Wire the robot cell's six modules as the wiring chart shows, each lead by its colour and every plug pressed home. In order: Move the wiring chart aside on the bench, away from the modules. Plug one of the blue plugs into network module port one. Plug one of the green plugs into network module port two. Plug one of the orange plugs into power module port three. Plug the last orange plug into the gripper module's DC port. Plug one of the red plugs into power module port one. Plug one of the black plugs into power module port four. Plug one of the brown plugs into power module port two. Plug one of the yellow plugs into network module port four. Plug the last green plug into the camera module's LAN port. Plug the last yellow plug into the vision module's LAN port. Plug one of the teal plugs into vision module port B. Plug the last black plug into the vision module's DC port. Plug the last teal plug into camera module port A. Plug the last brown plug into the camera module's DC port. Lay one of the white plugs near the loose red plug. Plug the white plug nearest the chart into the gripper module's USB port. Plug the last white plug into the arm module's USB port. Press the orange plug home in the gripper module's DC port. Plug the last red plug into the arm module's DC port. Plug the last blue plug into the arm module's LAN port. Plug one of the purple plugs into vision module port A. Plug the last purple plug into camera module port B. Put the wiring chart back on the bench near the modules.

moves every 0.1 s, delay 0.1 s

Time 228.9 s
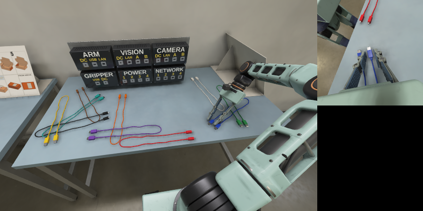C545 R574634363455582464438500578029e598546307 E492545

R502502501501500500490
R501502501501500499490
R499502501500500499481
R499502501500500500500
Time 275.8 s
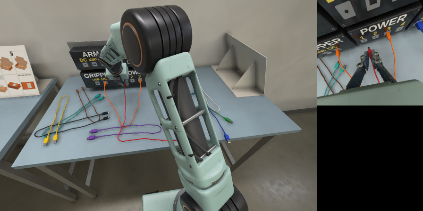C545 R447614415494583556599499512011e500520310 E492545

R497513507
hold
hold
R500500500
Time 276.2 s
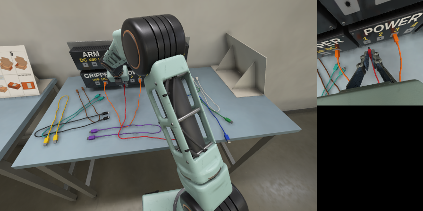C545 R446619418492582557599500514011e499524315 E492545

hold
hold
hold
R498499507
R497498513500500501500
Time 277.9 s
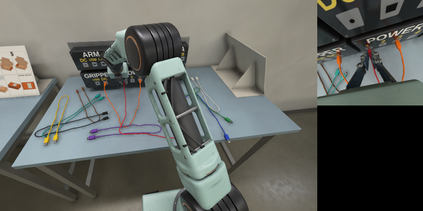C545 R445618424492582556599500514011e498528320 E492545

R498501515
R498502514
hold
R499502507
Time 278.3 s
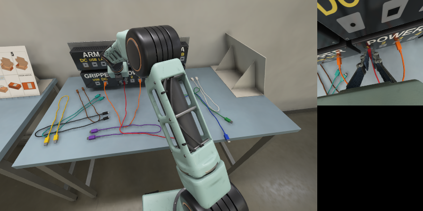C545 R444618426492583555599500514011e498529322 E492545

R499501504
R500501503
hold
hold
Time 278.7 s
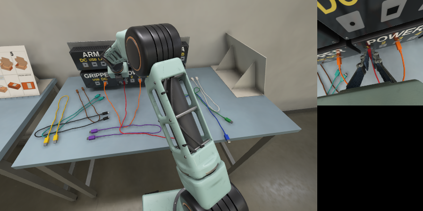C545 R444618425491582556599501514011e498528320 E492545

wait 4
R500501502501500500510
R500499500501500500512
R501491492
R502480484500502500500
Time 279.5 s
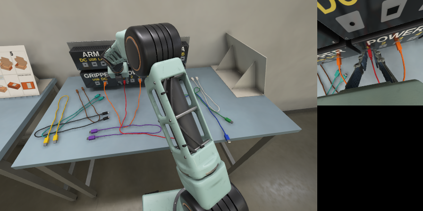C545 R445618425491582557599500514023e498528320 E492545

R505477471500509500500
R508480460500518500500
R510489457500525499500
R511498459500529499500
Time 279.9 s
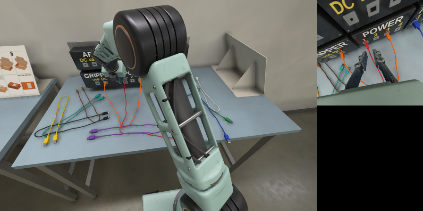C545 R447609411501582558600501496023e498520309 E492545

R511503460499530499500e484500484
R511503459499530499500
R511503459500530499500
R511503458500531499500
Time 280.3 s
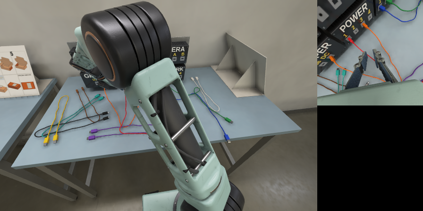C545 R452609393526582551588501453023e491519300 E492545

R511503458499530499500
R510503458499531499500
R510503459499530499500
R510503460499529499500
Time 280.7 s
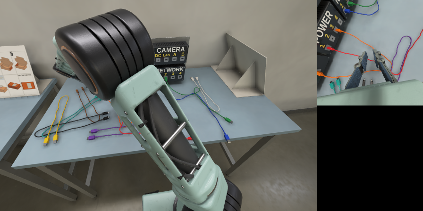C545 R457610375545582534559501419023e486521296 E492545

R508502467499524499500
R505502476499518499500
R503502487500510499500
hold
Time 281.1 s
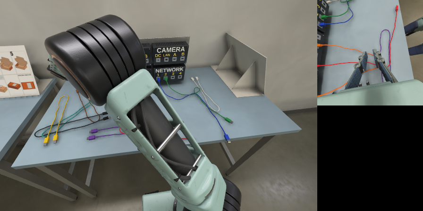C545 R460611362554582518531500405023e483522295 E492545

hold
R500500500499500500500
R500500500
hold
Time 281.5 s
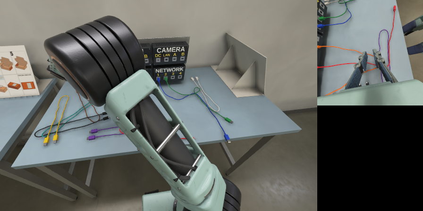C545 R461611362555582517530500405023e482522295 E492545

hold
B501502500
B502506500
B504511500
B505516500
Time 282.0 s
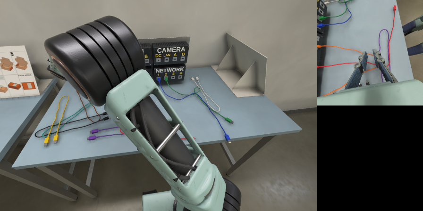C545 R460611362555582517530500405023e482522295 E492545

B507522500
B509526500
B510530500
B510533501
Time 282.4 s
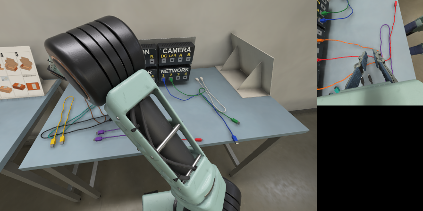C545 R460611362555582517530500405023e482522295 E492545

B511535501
B511535500
B511535500
B511533500
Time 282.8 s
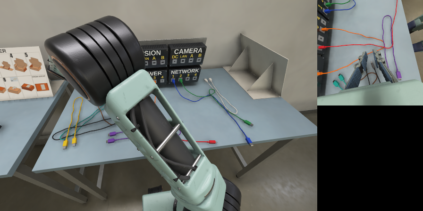C545 R461611362555582517530500405023e482522295 E492545

B511531500
B510529500
R500500500 B508525500
B506520500
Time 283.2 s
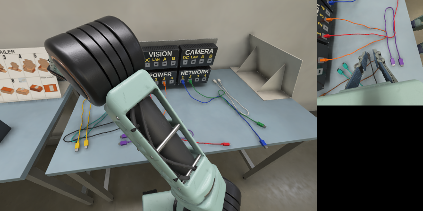C545 R461611362555582517530500405023e483522295 E492545

B505515500
B503510500
hold
hold
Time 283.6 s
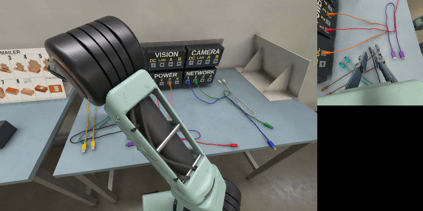C545 R461611362555582517530500405023e482522295 E492545

hold
hold
hold
R508513503500499500500
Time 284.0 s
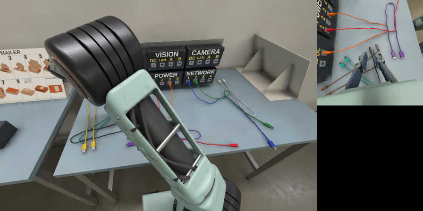C545 R461611362555582517530500405023e482522295 E492545

R516526506500498500503
R520534508500497500500
R519535507500497500500
R514531505500498500500
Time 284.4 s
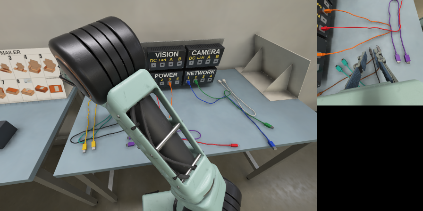C545 R466621364554582519533500406026e482523296 E492545

R507524502
R502518500
R501515500
R500508500
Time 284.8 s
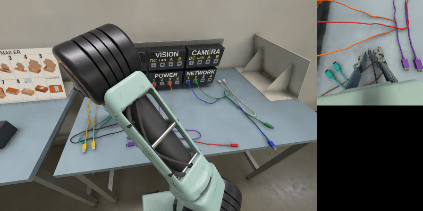C545 R470633366554582520534500406026e480526299 E492545

hold
hold
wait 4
R500504500499500501490
R500504500499500501490
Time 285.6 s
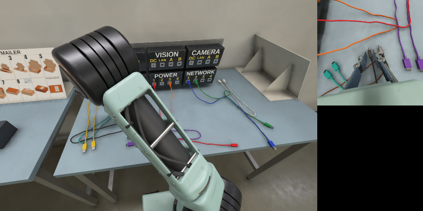C545 R470634366554582520534500406026e480526299 E492545

R500504500499499500490
R500503499499500499479
R500503498499500500500
hold
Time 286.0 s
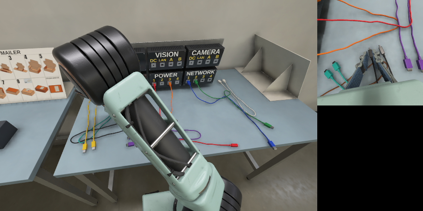C545 R470634366554582520535501406014e480526299 E492545

hold
hold
hold
hold
R498489497
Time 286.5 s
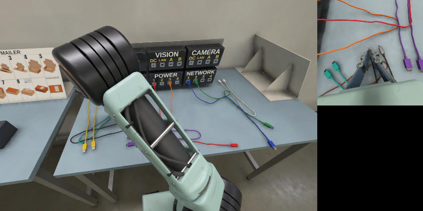C545 R470634366554582521535501406011e480526299 E492545

R498473498499499500500
R506458503500494500500
R517452508500488500500
R530456514500482500500
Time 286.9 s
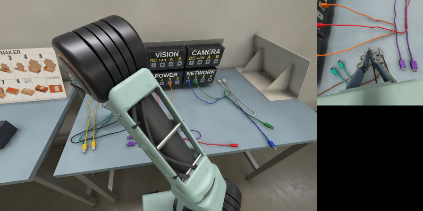C545 R471623366553582523539500408011e485521295 E492545

R540466521500477499500
R545479527500474499500
R545490531500473500500
R544499534500472500500
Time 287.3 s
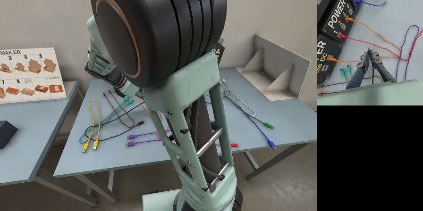C545 R487608375542582539568500426011e504509288 E492545

R544504537500472500500
R544506537500472500500
R542507536500473501500
R535506530501478501500
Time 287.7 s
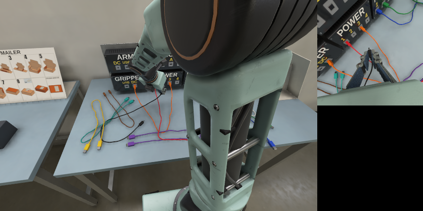C545 R506609391523582553592499461011e517505286 E492545

R529504525501482500500
R524503521501485500500
R524504522501485501500
R525505522500484501500
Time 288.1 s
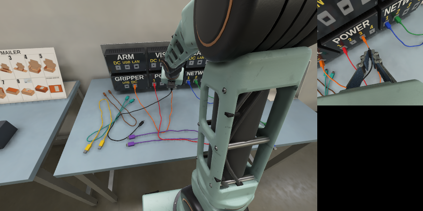C545 R520611403506582557599500489011e524506291 E492545

R524505522500485500500e527507520
R521506521501486500500e524508520
R512513517501491500500
R505517512501496500500
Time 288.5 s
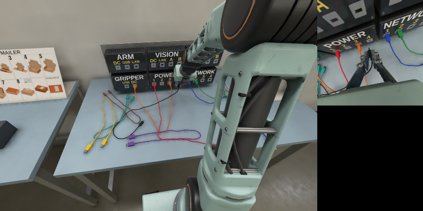C545 R530613413493582557599500511011e536508299 E492545

R500512506
hold
hold
hold
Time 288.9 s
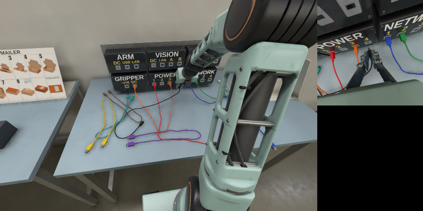C545 R531618416491581558599500515011e538511304 E492545

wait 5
R501500500
hold
hold
R500500501500499500500
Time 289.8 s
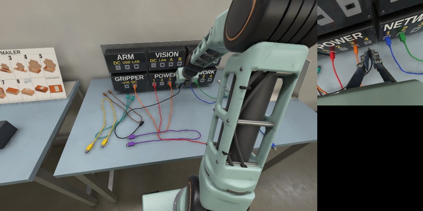C545 R531618416491581558599500515011e538511304 E492545

R500500506502499500500
R500501512504499501500
R499501513504499501500
R499500510502499500500
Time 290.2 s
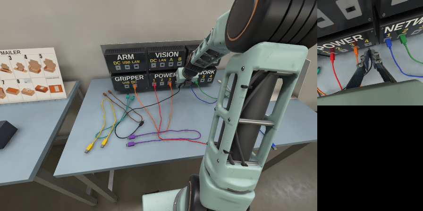C545 R531618419490579560599500516011e540512306 E492545

R498500508
R499500508
hold
R499500505
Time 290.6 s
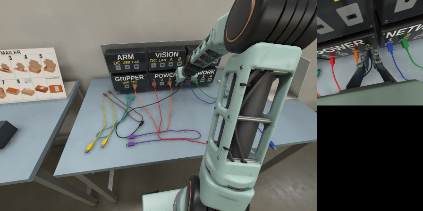C545 R531618422490579561599500517011e541513309 E492545

hold
hold
hold
hold
hold
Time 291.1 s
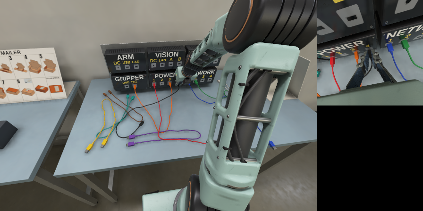C545 R531618423490579561599500517011e540513309 E492545

R499500510
R498500515
R498500515
R499500510
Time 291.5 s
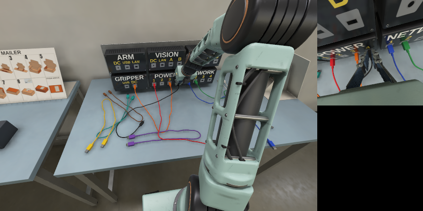C545 R531618424490580560599500517011e540514311 E492545

R499500506
R500500503
R500500502
hold
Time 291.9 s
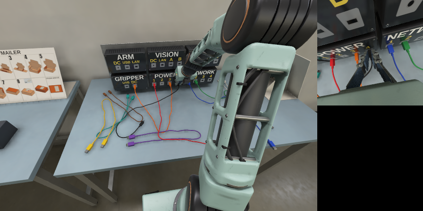C545 R531618424490579561599500517011e540514310 E492545

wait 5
R500500502501500500510
R500498500501500500512
R501491494
R500483485
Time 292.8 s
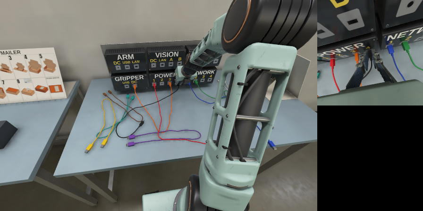C545 R531618424490578561599500517018e540513309 E492545

R488475478500499500500
R472474474499497500500
R455481475499496500500
R445488480499495500500
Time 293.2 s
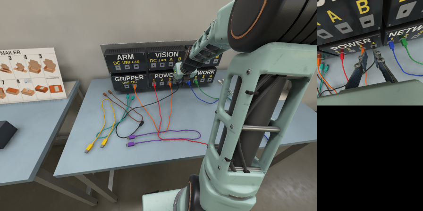C545 R525609415489578561598500519023e537508298 E492545

R439492483498495500500
R440493483498495500500
R441492483499495500500
R440492482499495499500
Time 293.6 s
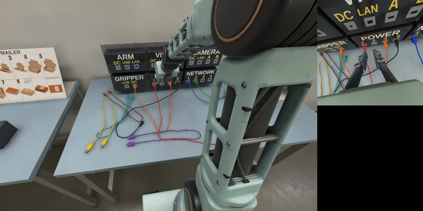C545 R500604406484579559597500526023e528506291 E492545

R439491483499494499500
R439492483499494500500
R441493483499495501500
R440493483499495500500
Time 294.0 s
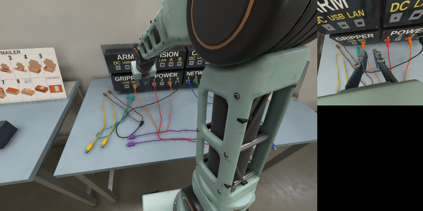C545 R474600398481580556594499534023e522505288 E492545

R440497489499495500500
R439504497499495500500
R441512510499495500500
R445518520500495500500
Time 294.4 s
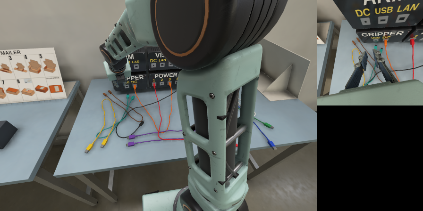C545 R447599393477581553592500540023e512508292 E492545

R450522524500495501500
R453521523500496501500
R464516519500497501500
R475511513
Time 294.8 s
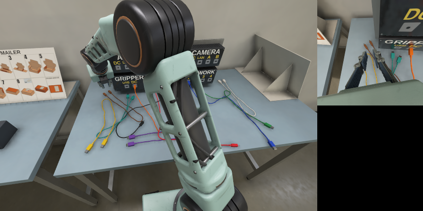C545 R424608402474582551589500546023e498519307 E492545

R489505507501499501500
R497501503
R500499501
hold
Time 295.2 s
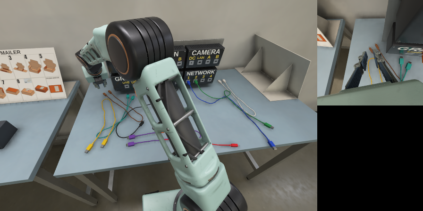C545 R417611405473582550588500548023e493524311 E492545

hold
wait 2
R497513506500497500504
R493527513500495500507
R491537518500495500500
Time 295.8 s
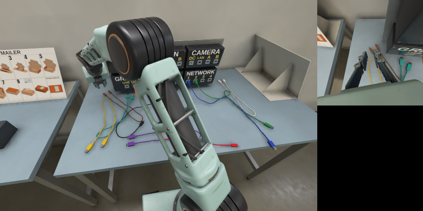C545 R416612406472582550587500549023e493525313 E492545

R491537516500494500500
R494532510
R498523506500498501500
R498518501
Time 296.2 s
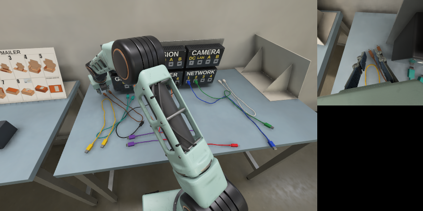C545 R413628413469582548583500555030e490535321 E492545

R500515500
R500509499
hold
hold
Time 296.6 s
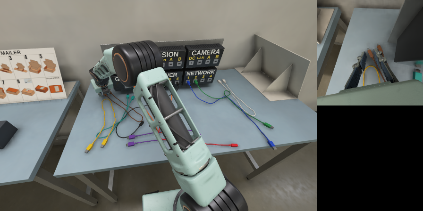C545 R412633413467582548583500556030e489537324 E492545

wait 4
R501503499
R502502499500500499490
R502502499500500499490
R502502499499500500490
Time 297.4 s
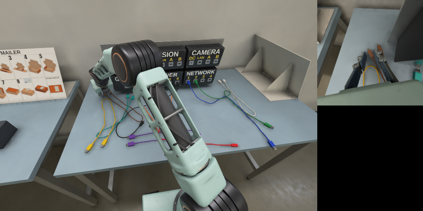C545 R412633413467581548583500556028e489537323 E492545

R502502501499500500476
R502501501
hold
hold
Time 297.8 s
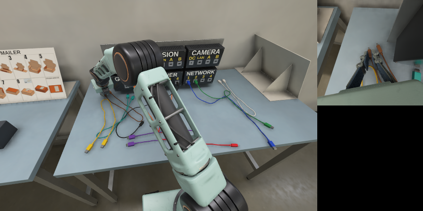C545 R413633413467582547583500556012e490537323 E492545

hold
hold
hold
R501486498
R502471495
